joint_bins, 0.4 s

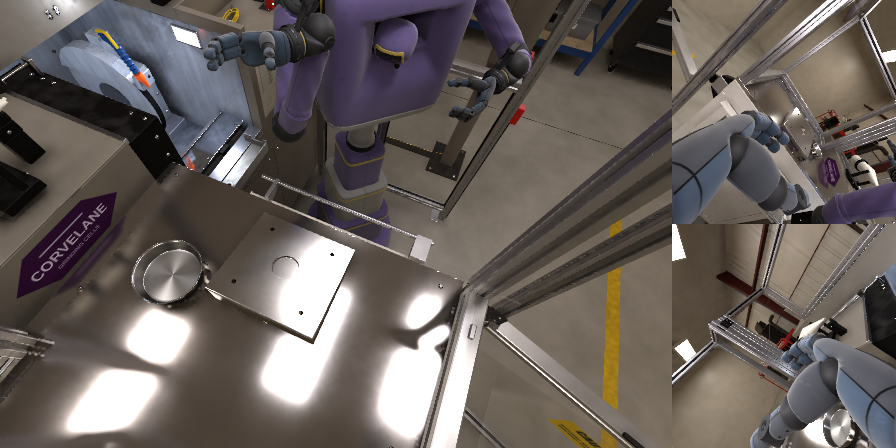R joints 36 19 -2 142 -57 -97 108, 368 -453 1653, 85 -49 17, -49 -87 -5, 83, tips 17 -11 104, 26 92 107, 7 92 107. L joints 32 37 -36 124 80 -42 84, 386 30 1462, -30 -95 2, -90 29 32, 60, tips 17 -3 106, 26 -78 107, 7 -78 107. Torso joints 702. Camera 890 -497 2013, -43 20 -88, 36 93 4

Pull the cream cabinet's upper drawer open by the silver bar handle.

128 128 128 128 128 128 128 255 128 128 128 128 128 128 128 128 128 158 106 101 135 48 84 171 129 128 116 127 128 132 127 128 128 127 128
